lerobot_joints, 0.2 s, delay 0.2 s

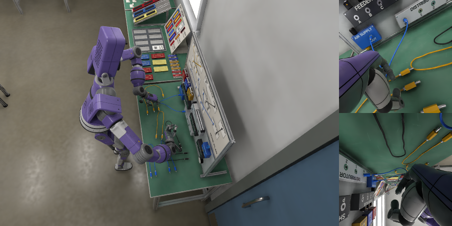R joints 70 54 -108 76 17 56 -107, 456 -150 146, 52 76 39, -32 60 -73, 6, tips 18 32 106, 18 62 107, 6 44 74, -10 41 66. L joints 73 44 -117 123 2 -73 116, 338 105 29, 5 -10 -99, -100 -8 -4, 11, tips 18 -29 106, 18 -65 108, 6 -44 74, -10 -40 66. Torso joints 525. Base. Camera 153 -886 1576, 17 50 -85, 98 -19 8
{"right_j1.pos": 69.6, "right_j2.pos": 53.8, "right_j3.pos": -107.5, "right_j4.pos": 75.5, "right_j5.pos": 17.0, "right_j6.pos": 56.0, "right_j7.pos": -107.2, "right_grip.pos": 7, "right_thumb_x.pos": 17.7, "right_thumb_y.pos": 31.6, "right_thumb_z.pos": 106.2, "right_index_x.pos": 17.9, "right_index_y.pos": 62.2, "right_index_z.pos": 107.3, "right_middle_x.pos": 6.1, "right_middle_y.pos": 43.5, "right_middle_z.pos": 74.3, "right_ring_x.pos": -10.1, "right_ring_y.pos": 40.6, "right_ring_z.pos": 66.0, "left_j1.pos": 72.5, "left_j2.pos": 43.6, "left_j3.pos": -117.3, "left_j4.pos": 123.0, "left_j5.pos": 1.7, "left_j6.pos": -73.3, "left_j7.pos": 116.1, "left_grip.pos": 11, "left_thumb_x.pos": 17.8, "left_thumb_y.pos": -28.8, "left_thumb_z.pos": 106.1, "left_index_x.pos": 17.9, "left_index_y.pos": -65.1, "left_index_z.pos": 107.9, "left_middle_x.pos": 6.1, "left_middle_y.pos": -43.6, "left_middle_z.pos": 74.2, "left_ring_x.pos": -9.8, "left_ring_y.pos": -40.4, "left_ring_z.pos": 65.6, "t1.pos": 524.9, "forward.pos": 0.0, "left.pos": 0.0, "turn_left.pos": 0.0}

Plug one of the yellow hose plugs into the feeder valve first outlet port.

{"right_j1.pos": 69.7, "right_j2.pos": 53.9, "right_j3.pos": -107.5, "right_j4.pos": 75.6, "right_j5.pos": 17.0, "right_j6.pos": 55.9, "right_j7.pos": -107.2, "right_grip.pos": 7, "right_thumb_x.pos": 17.4, "right_thumb_y.pos": 30.9, "right_thumb_z.pos": 106.7, "right_index_x.pos": 18.5, "right_index_y.pos": 62.8, "right_index_z.pos": 107.7, "right_middle_x.pos": 6.1, "right_middle_y.pos": 43.8, "right_middle_z.pos": 74.9, "right_ring_x.pos": -10.1, "right_ring_y.pos": 40.8, "right_ring_z.pos": 66.2, "left_j1.pos": 70.8, "left_j2.pos": 41.3, "left_j3.pos": -117.7, "left_j4.pos": 120.4, "left_j5.pos": -1.3, "left_j6.pos": -70.3, "left_j7.pos": 116.9, "left_grip.pos": 10, "left_thumb_x.pos": 17.8, "left_thumb_y.pos": -29.4, "left_thumb_z.pos": 106.9, "left_index_x.pos": 16.9, "left_index_y.pos": -65.1, "left_index_z.pos": 107.9, "left_middle_x.pos": 6.1, "left_middle_y.pos": -43.6, "left_middle_z.pos": 75.2, "left_ring_x.pos": -9.8, "left_ring_y.pos": -40.4, "left_ring_z.pos": 66.6, "t1.pos": 524.9, "forward.pos": -0.1, "left.pos": 0.1, "turn_left.pos": 0.0}
